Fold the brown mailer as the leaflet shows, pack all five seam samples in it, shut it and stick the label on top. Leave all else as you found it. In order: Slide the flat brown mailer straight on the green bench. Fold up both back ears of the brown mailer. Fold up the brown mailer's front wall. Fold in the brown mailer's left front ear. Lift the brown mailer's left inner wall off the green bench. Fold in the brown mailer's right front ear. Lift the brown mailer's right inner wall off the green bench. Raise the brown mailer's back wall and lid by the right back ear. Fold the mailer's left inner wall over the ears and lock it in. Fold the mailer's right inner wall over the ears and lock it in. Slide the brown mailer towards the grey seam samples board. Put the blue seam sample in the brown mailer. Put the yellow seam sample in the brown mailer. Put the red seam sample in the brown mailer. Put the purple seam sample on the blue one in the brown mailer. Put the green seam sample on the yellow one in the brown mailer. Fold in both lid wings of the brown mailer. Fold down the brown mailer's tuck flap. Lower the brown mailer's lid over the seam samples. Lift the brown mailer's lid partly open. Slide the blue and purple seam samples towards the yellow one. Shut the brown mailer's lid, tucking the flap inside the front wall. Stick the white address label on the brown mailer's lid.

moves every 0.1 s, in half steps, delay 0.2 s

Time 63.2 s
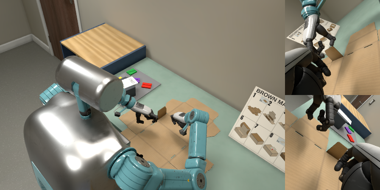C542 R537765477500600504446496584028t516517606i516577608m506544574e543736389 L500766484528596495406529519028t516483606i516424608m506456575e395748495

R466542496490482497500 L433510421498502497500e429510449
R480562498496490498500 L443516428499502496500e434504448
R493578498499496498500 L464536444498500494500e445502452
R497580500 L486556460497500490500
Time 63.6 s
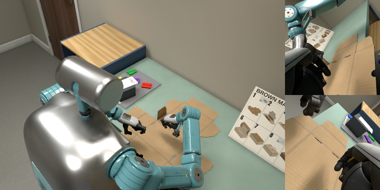C542 R530773476502600497434503575028t516517606i516577608m506544574e540737392 L486768467531595494407532519028t516483606i516424608m506456575e380750484

R500564500 L501568472497500487500
R501542502 L506568478499500488500
R500530500 L503544488498500494500
R502528499
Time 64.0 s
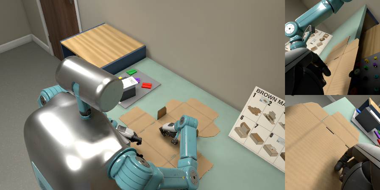C542 R530786476502600498434503575028t516517606i516576607m506544574e537740392 L485781460539592493410540518028t516483606i516424608m506456575e373751476

R502526496 L500502500
L501502502500500500500
Rt499500500i499502502
Ri499503503
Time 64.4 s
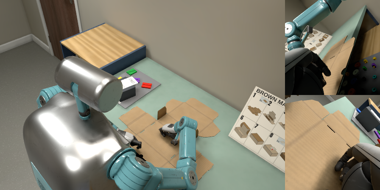C542 R529787477503600499434503575027t517517606i517575606m506544574e536741392 L484783459540591492410541518028t516483606i516424608m506456575e373751475

R502526496
hold
Ri499503504 L505498503
Ri499504504
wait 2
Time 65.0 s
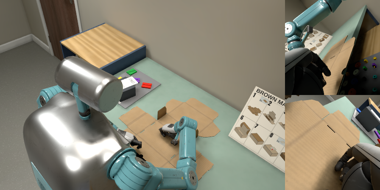C542 R529787477503600499434503575027t516517606i516575606m506544574e536741392 L485783459540591492410541518028t516483606i516424608m506456575e373751475

Ri499505504 L506520508499500498500
Ri499505505 L513536513499500496500
L520528520
Ri499506505 L525508526
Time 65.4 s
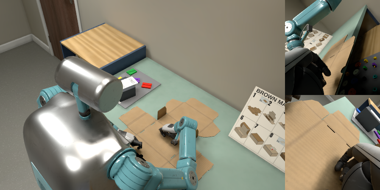C542 R529787477502600499434502575027t516517606i517575606m506544574e536741392 L486786460541591492411542518028t516483606i516424608m506456575e374751476

Ri498507505 L524480524500500503500
L520456520501498507500
L523440523502492509500
Ri498508505 L529438528502486509500t498499500
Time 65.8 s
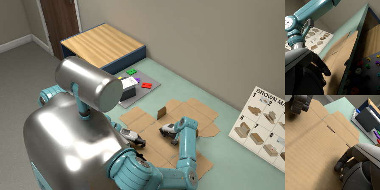C542 R529787477502600499434502575027t516517606i516575606m506544574e536741392 L490783464539592492410540518029t518484607i516424608m506456575e379752480

Ri498508506 L537444537502480509500t497498499
Ri498509506 L542454544500474510500
L547468550499470508500t496497499
L549480553501468507500t496497499
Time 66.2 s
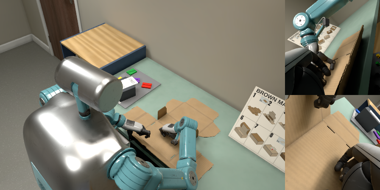C542 R529787477502600500434501575027t516517606i516575607m506544574e536741392 L496772471534594498406534505029t518484607i516424608m506456575e389756478

Ri498510506 L549496556501468504500
L546506555503466500500
Rt499500501i498511506 L539518550502468496500t497498498
L531526539502470493500
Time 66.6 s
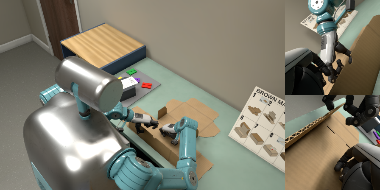C542 R529787477502600500434501575027t516517606i516575607m506544574e536741392 L506770482531595506407531482027t516483607i516424608m506456575e402760473

L521528530504476492500e510508467
Ri497512506 L514526522504482492500t499500499e499502486
Rt499499500 L510520515503490495500e496500498
L509516511502496499500t499500500
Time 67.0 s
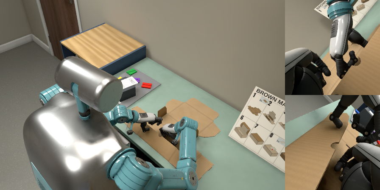C542 R530786477502600500434501575027t515518607i516576607m506544574e536741392 L511774488534593513413537466026t515481606i516424608m506456575e405762467

Ri498512505 L507516509t499501500
Rt501500499
L505514506500502500500
Rt501500500 L494498499498514507500t499501500
L479480489497526512500
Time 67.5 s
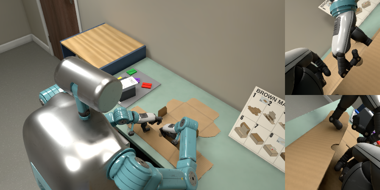C542 R530786477501600500434501575028t515517607i516576607m506544574e536741391 L511774488534593514414537464026t515482606i516424608m506456575e405762467

L461472480497530515500
L448470472494530518500t500501500
L444472478493530521500t500501500
R499524496 L445476488496528524500
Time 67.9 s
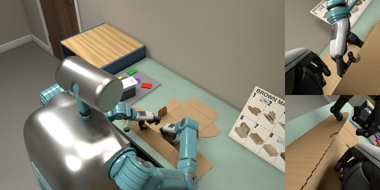C542 R530786477501600500434501575028t516517607i516576607m506544574e536741391 L504770485528596507407529479027t515482606i516424608m506456575e401758478

R497508492i497513506 L442480497497528522500t500501500
R490490487 L440484504499530521500t501501500
R470488468 L431492513500532516500t501500500
R451496447i499504501 L425498521501534512500
